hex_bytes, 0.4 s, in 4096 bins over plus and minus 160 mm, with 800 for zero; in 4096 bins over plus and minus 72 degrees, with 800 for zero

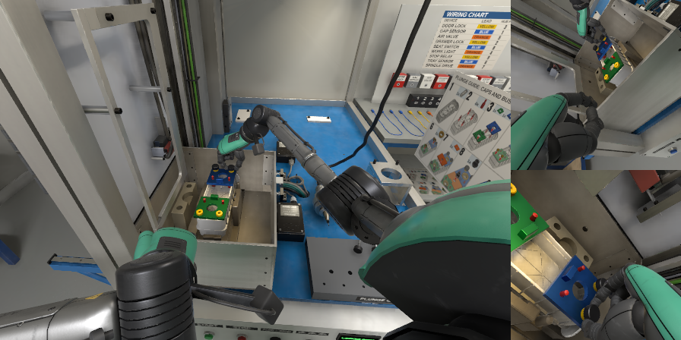R -73 460 631, -1 98 22, -100 -2 2, 8, tips 16 31 124, 15 63 125, 7 44 63, -10 41 57, -21 41 51. L -128 364 199, -35 93 7, 4 9 -100, 0, tips 33 -78 95, 29 -110 121, 5 -40 64, -10 -37 59, -22 -38 54. Base. Head -36 36. Camera 1437, 1 60 80, 100 -2 0

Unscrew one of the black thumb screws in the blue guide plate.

8048098007AD7F169AFFF80080080080080080080180D7F87F18197F07FC80C7F7800800800800800800FFF800800800800800800800800800800800800800800800800800800800800
